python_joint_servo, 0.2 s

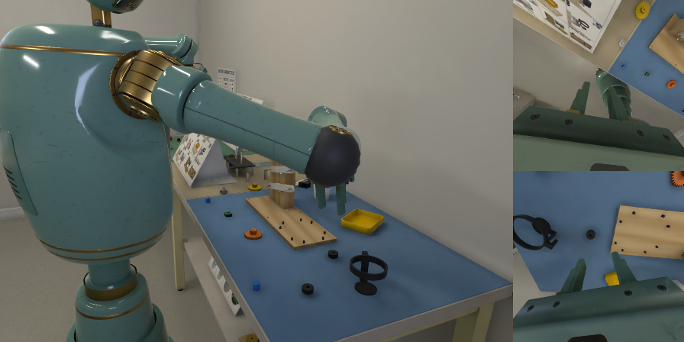R joints 60 60 -64 110 98 -105 -102, 451 -320 133, 16 -5 -99, -2 100 -5, 48. L joints 123 61 -111 118 139 -107 88, 393 286 300, 0 0 -100, 0 -100 0, 32. Torso joints 413. Base. Camera -234 -840 486, 61 73 -30, 77 -64 2
right.servo_j([1.042, 1.050, -1.126, 1.925, 1.705, -1.831, -1.774])
right.gripper.move(0.048)
left.servo_j([2.153, 1.073, -1.929, 2.062, 2.425, -1.876, 1.544])
left.gripper.move(0.032)
torso.move(0.413)
base.move(0.000, 0.000, 0.000)

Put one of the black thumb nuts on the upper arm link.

right.servo_j([1.000, 1.029, -1.123, 1.776, 1.773, -1.809, -2.067])
right.gripper.move(0.050)
left.servo_j([2.153, 1.073, -1.929, 2.061, 2.426, -1.877, 1.544])
